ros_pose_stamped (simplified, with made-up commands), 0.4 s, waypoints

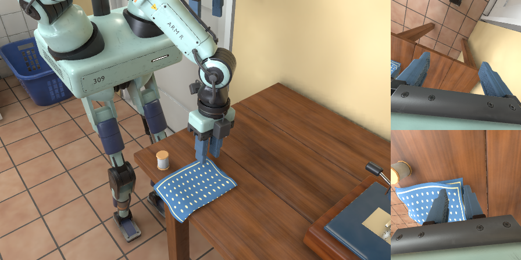R 469 -36 33, 0 -8 -100, 3 100 -8, 31. L 216 166 236, 0 0 -100, -26 97 0, 91. Camera 906 -421 591, -60 48 -64, 62 78 0
right_pose: {position: {x: 0.4690, y: -0.0360, z: 0.0335}, orientation: {x: -0.017, y: -0.999, z: 0.041, w: 0.000}}
right_gripper: {position: 0.0305}
left_pose: {position: {x: 0.2158, y: 0.1659, z: 0.2362}, orientation: {x: -0.129, y: 0.992, z: 0.000, w: 0.001}}
left_gripper: {position: 0.0914}

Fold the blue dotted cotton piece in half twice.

right_pose: {position: {x: 0.4748, y: -0.0808, z: 0.0613}, orientation: {x: -0.008, y: -1.000, z: -0.027, w: 0.001}}
right_gripper: {position: 0.0475}
left_pose: {position: {x: 0.2158, y: 0.1658, z: 0.2360}, orientation: {x: -0.129, y: 0.992, z: 0.001, w: 0.001}}
